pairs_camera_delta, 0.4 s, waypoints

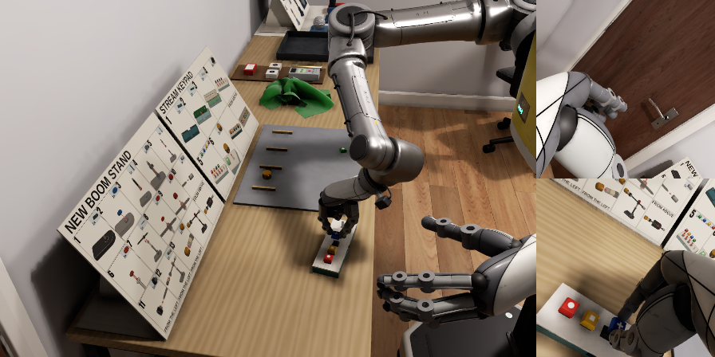R 152 117 1097, 3 81 58, -92 -21 34, 4, tips 16 36 134, 17 64 135, 7 47 74, -11 44 65. L 168 85 574, -79 -15 60, 56 -57 60, 104, tips 9 10 133, 25 -112 135, 6 -113 135, -11 -113 131. Base. Camera 794, -3 -82 -58

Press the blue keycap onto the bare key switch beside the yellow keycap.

R: position x=+0 y=+5 z=+3 rotation rx=-0.2 ry=-0.1 rz=+0.0 grip=-4 thumb thumb_x=+0 thumb_y=+4 thumb_z=-1 index index_x=+0 index_y=-4 index_z=+0 middle middle_x=+0 middle_y=+0 middle_z=+0 ring ring_x=+0 ring_y=-1 ring_z=+1 | L: position x=+0 y=+0 z=+0 | base forward=+0 left=+0 turn_left=+0.0
